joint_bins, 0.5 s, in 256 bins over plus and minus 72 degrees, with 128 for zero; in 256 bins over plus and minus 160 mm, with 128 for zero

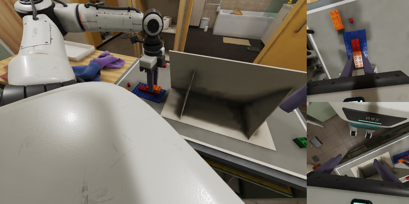R joints 120 14 -66 94 -55 115 -85, 302 -33 317, 0 1 -100, 1 100 1, 128. L joints -18 102 20 119 100 -86 -28, 351 398 60, 0 1 -100, 87 49 1, 30. Torso joints 328. Base. Head 54 49. Camera 114 62 415, 38 54 -75, 81 -58 0

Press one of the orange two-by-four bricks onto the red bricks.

128 128 128 129 128 128 128 255 131 127 128 128 129 125 128 41 128 128 128 128 128 128
